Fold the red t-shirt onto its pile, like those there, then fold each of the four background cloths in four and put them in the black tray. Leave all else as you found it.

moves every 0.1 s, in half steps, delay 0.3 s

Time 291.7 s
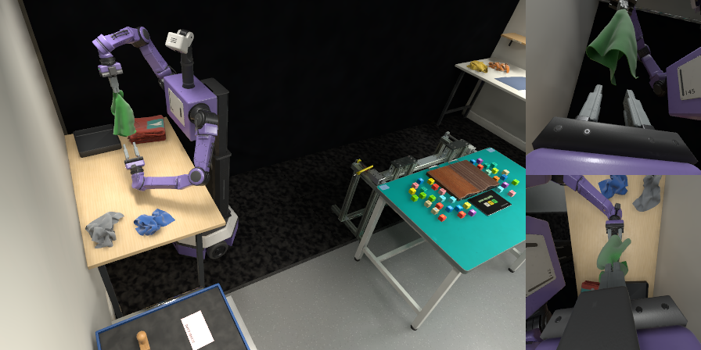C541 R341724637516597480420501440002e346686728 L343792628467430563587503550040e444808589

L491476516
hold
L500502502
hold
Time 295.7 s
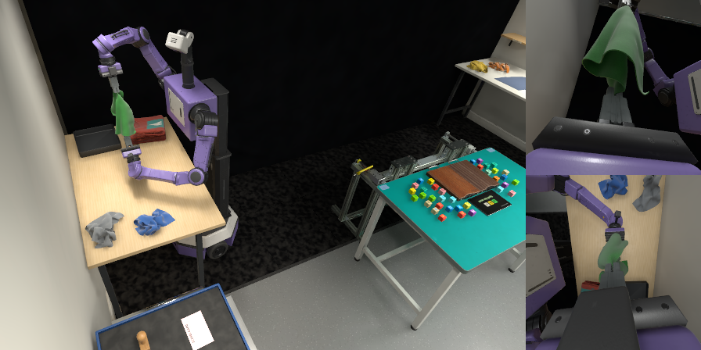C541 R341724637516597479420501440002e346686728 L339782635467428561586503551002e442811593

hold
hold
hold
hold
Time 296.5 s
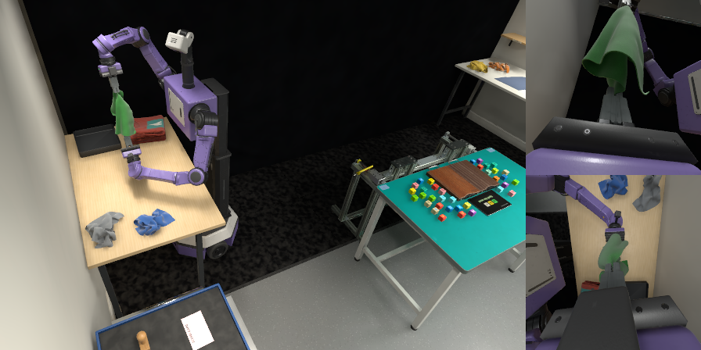C541 R341724637516597479420501440002e346686728 L339782635467428561586503551002e442811593

R496510506e488504509 L511492479477502485500
R496512508498502498500e479508513 L513490475471502483500
R494516508498502498500e477510515 L515488473467502480500
R494518510498502498500e483508517 L515488473463500480500
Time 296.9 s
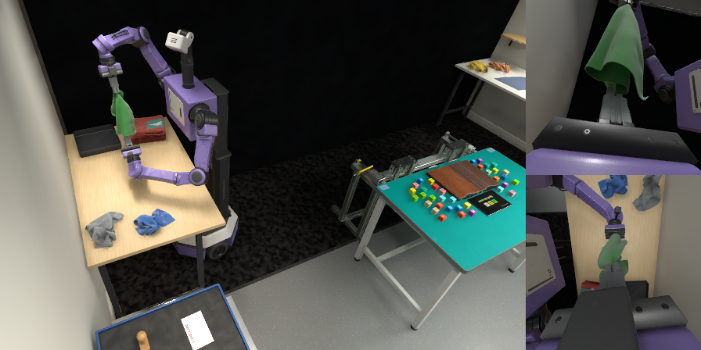C541 R341724638516597479420501441002e345686729 L340780633463436568586503550002e445807588

R494516510498502498500 L517486471463500478500
R494518510498502498500 L517484471463502478500
R494518510496502498500 L515486473463502478500
R494520510496502498500 L513486473463502480500
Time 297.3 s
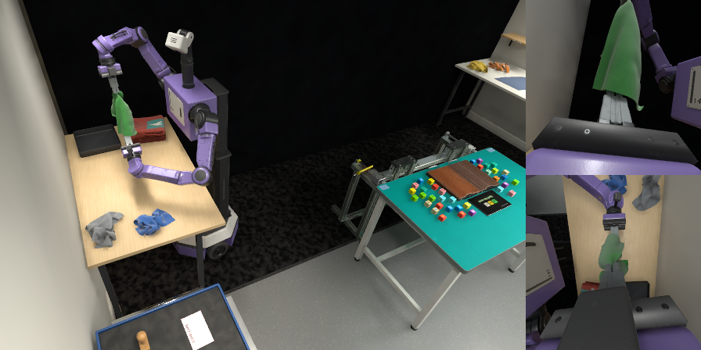C541 R340726640517596478419501441002e342688732 L343777627457457579587503549002e451796577

R492520510496502498500 L513486473463500480500
R492520510496504498500 L513484473463500478500
R494520510496504498500 L515486475463500478500
R496520510496502496500 L517486475463502478500
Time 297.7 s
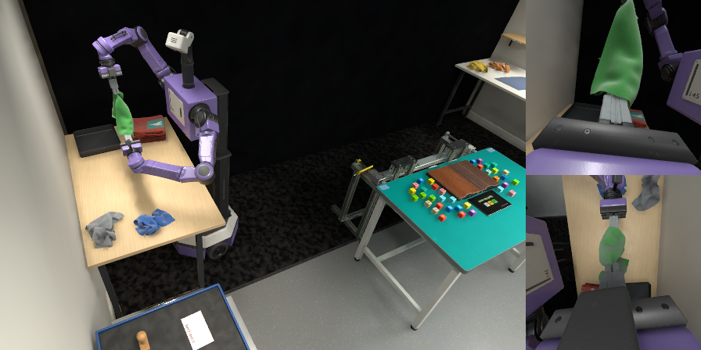C541 R339728641518595476418501442002e340689735 L346773622454482587588503548002e456783569

R494522508496502496500 L517488475463502480500
R492524508496502496500e483512519 L515488475463500480500
R492524508496504498500e479516519 L513488477461500480500
R496524510496504498500e477520521 L513486477461500478500
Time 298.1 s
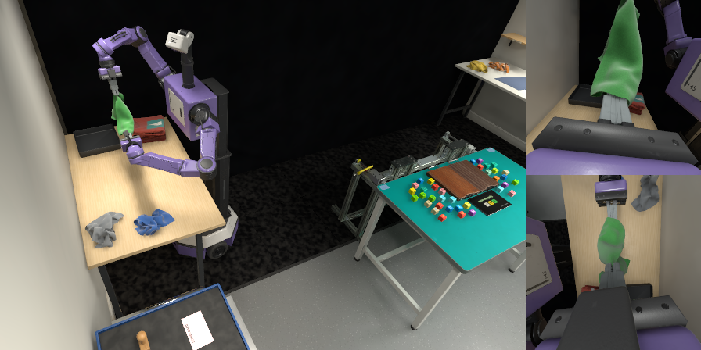C541 R338731643520594473417501444002e339690739 L349769617453508588589503546002e458771565

R496524510494502498500e477520521 L515486477461500478500
R496526510494502496500 L515486477463500478500
R494528510494502496500 L513486479463502480500
R494530508494504496500 L513486481463502480500
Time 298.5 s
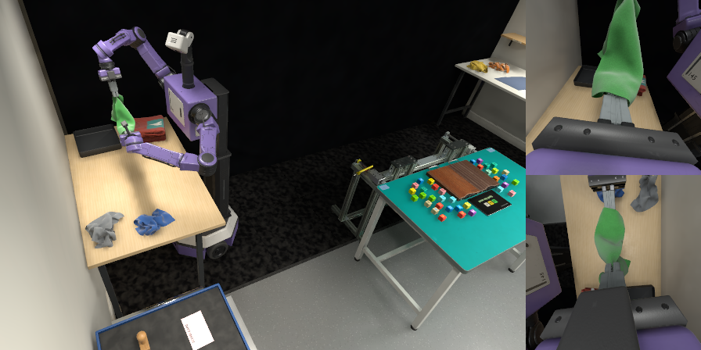C541 R336734644520593470416501445002e335693742 L351765612456534583589502546002e458763563

R492532508492504496500 L513486481463500478500
R494534510492502496500 L515486481461500478500
R494534510492502494500 L515486479461500478500
R494534510492502494500 L513486479461500478500
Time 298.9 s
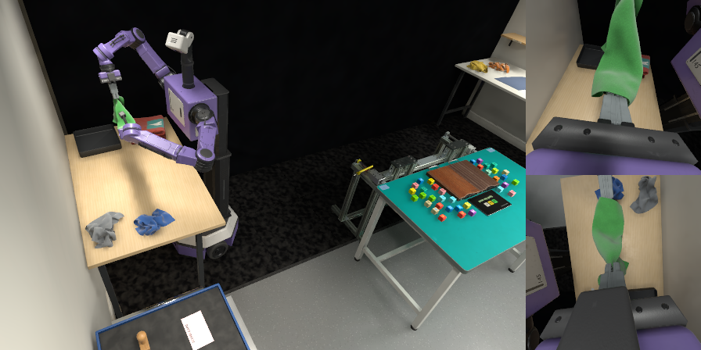C541 R335738645522591466415501447002e333695746 L354761609462556573589502545002e454756562

R492534508492504496500 L513486481463500478500
R494536508492504496500 L513486481463500480500
R496536508492504496500 L515486481463502480500
R498534506492502494500 L515488483465502480500
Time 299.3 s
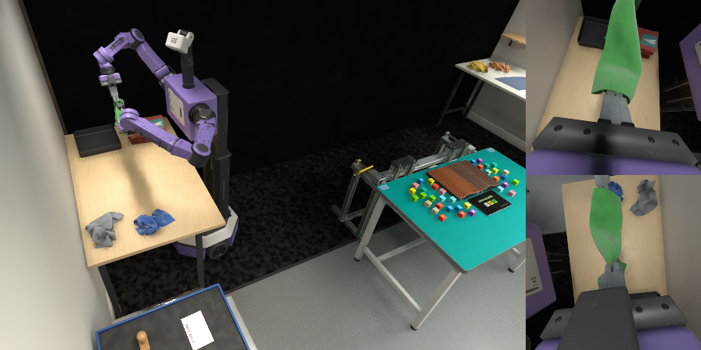C541 R334743647525589461415501448002e330699751 L356757605470576558589501545002e448749561

R498532506492502496500 L513490485469500482500
R498528506494502496500 L509492488475500485500
R496522506 L504496490481500489500
R498516502 L502500494
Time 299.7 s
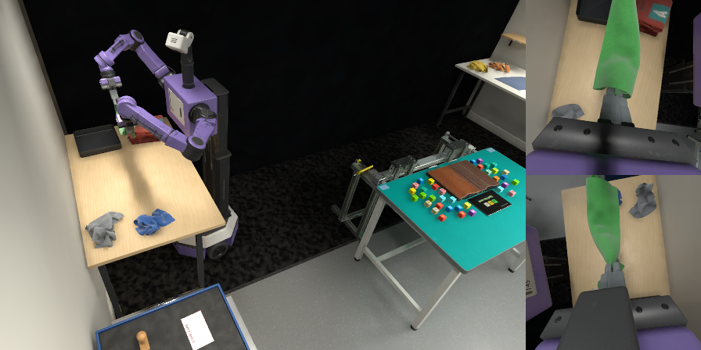C541 R334748648527586457414501449002e328702755 L358753602480589540590500544002e443741562

hold
hold
hold
hold
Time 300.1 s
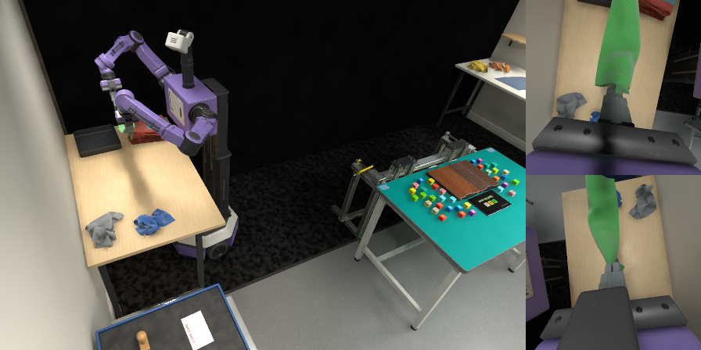C541 R333751648527585455413501450002e327703756 L359752601484593532590500544002e441737563

hold
R496516504494502496540
R490528505488502493540
R486546507481504489530
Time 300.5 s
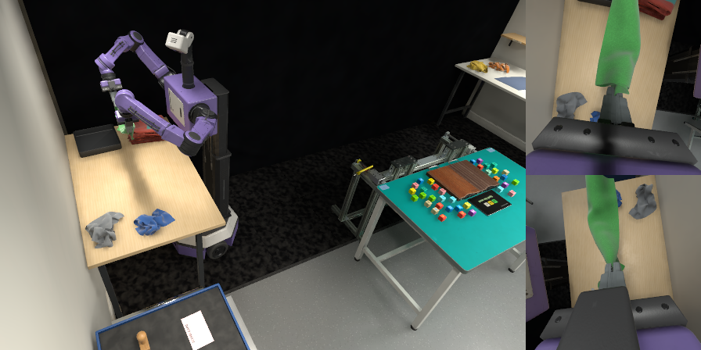C541 R333751648527585455413501450002e327703756 L359752601484593532590500544002e441737563

R482560507477506487500
R482574505471506483500
R484584503467506480500
R486594499463504480500
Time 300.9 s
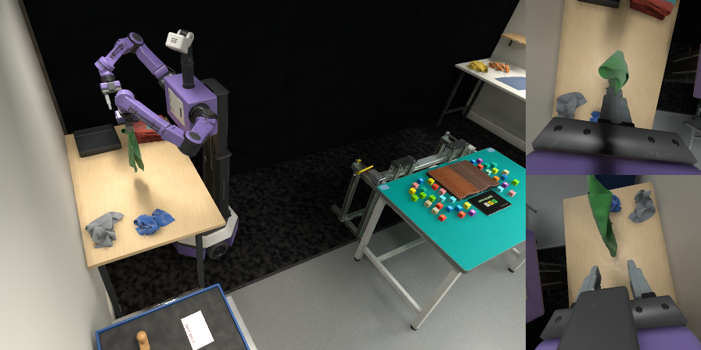C541 R331756649531579446412501452050e324710762 L359752601484593532590500544002e441737563

R488600495463504480500
R493604488463502478500
R499606482463502478500
R505604476465502480500
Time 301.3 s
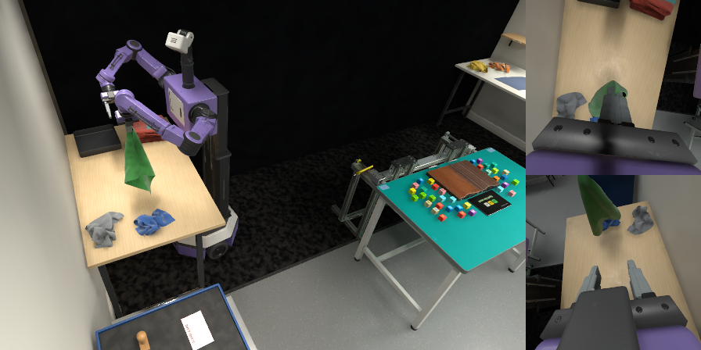C541 R329771648538561431411502454050e319726770 L359752601484593532590500544002e441737563

R509596474469502484500
R509580476475502487500
R507560480480500491500
R503538488488500493500
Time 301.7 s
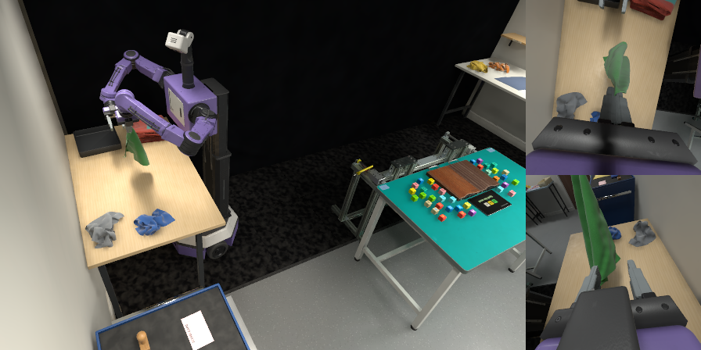C541 R330787644543540420411502454050e315741770 L359752601484593532590500544002e441737563

hold
hold
R502506498
hold
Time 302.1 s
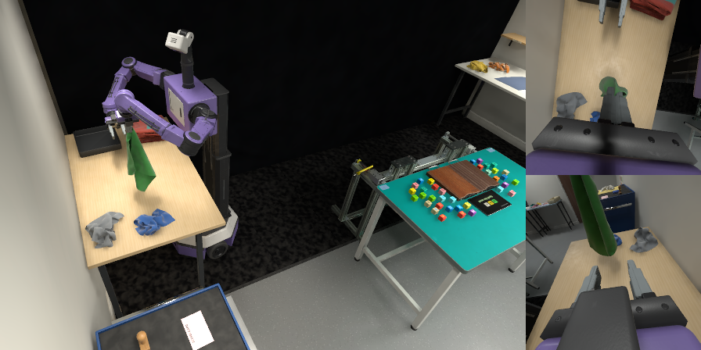C541 R330794642545531416412502453050e313749767 L359752601484593532590500544002e441737563

hold
hold
hold
hold
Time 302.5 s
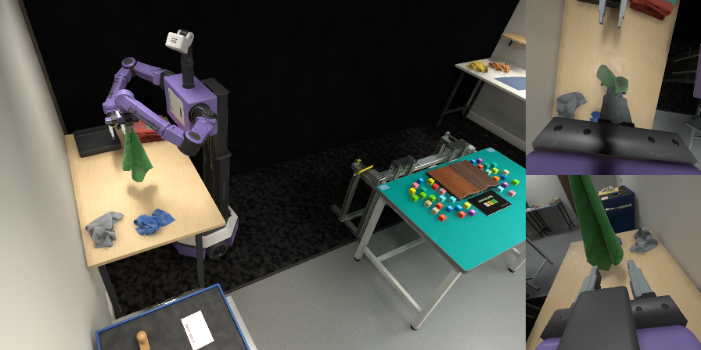C541 R331794641545531416412502453050e313749767 L359752601484593532590500544002e441737563

hold
R502504500
hold
hold
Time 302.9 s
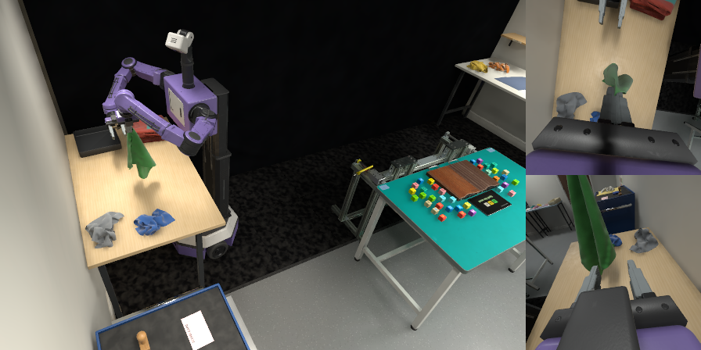C541 R331794641545531416412503453050e313749767 L359752601484593532590500544002e441737563

hold
hold
hold
hold
